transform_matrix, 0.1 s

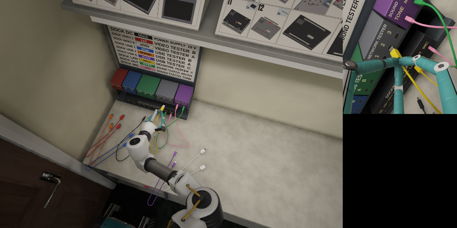R 748 -95 172, 88 2 -48, -48 -1 -88, 0, tips 0 -8 199, 5 1 201, -5 0 200. Base. Camera 300 -313 1097, 44 15 -88, 34 -94 1
matrix: 0.023 -0.475 0.879 0.748 -1.000 -0.012 0.019 -0.095 0.001 -0.880 -0.476 0.172; gripper: 0.000; thumb: 0.000 -0.008 0.199; index: 0.005 0.001 0.201; middle: -0.005 0.000 0.200
base: 0.000 0.000 0.000

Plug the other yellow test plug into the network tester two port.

matrix: 0.033 -0.469 0.883 0.770 -0.999 -0.015 0.029 -0.094 -0.001 -0.883 -0.469 0.168; thumb: 0.000 -0.005 0.198; index: -0.004 -0.003 0.197; middle: 0.004 -0.002 0.196
